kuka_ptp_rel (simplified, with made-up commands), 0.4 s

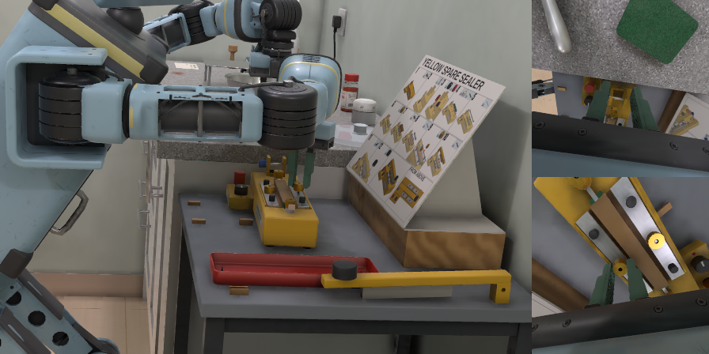R joints 124 9 -86 89 -88 95 -164, 490 24 94, 0 0 -100, -91 42 0, 19. L joints 143 55 -92 114 -73 99 -30, 452 259 187, 0 -1 -100, 100 -1 0, 29. Torso joints 331. Base. Camera 217 -1636 536, 12 96 -25, 99 -10 9

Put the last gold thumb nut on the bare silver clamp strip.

R: PTP_REL {A1 -0.46, A2 0.03, A3 -0.33, A4 0.08, A5 -0.45, A6 -0.40, A7 0.00}
R: GRIP(13.6)
